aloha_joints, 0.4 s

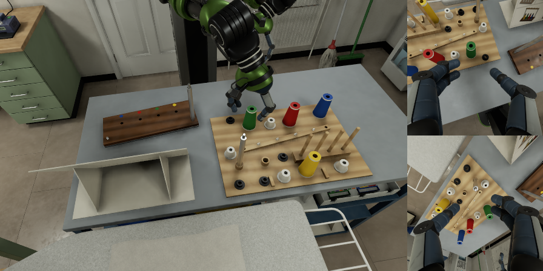R joints -14 55 46 19 -66 149, 788 -9 321, 0 0 -100, -74 -67 0, 56, tips 0 -37 145, 12 37 147, -12 36 147. L joints 4 -6 123 52 -102 68, 491 124 262, 52 -24 -82, -42 -91 0, 54, tips 0 36 145, 12 -35 146, -12 -35 146. Torso joints 818. Base. Camera 1207 -209 813, -59 10 -80, 21 98 -4
[0.063, -0.099, 2.145, 0.913, -1.787, 1.182, 0.43, 0.000, 0.036, 0.145, 0.012, -0.035, 0.146, -0.012, -0.035, 0.146, -0.247, 0.963, 0.804, 0.337, -1.150, 2.607, 0.45, 0.000, -0.037, 0.145, 0.012, 0.037, 0.147, -0.012, 0.036, 0.147, 0.818, 0.000, 0.000, 0.000]

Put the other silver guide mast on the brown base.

[0.062, -0.049, 2.227, 0.941, -1.866, 1.291, 0.43, 0.000, 0.036, 0.145, 0.012, -0.035, 0.147, -0.012, -0.036, 0.146, -0.246, 0.961, 0.802, 0.338, -1.147, 2.605, 0.44, 0.000, -0.038, 0.145, 0.012, 0.036, 0.147, -0.012, 0.036, 0.147, 0.778, 0.000, 0.000, 0.000]
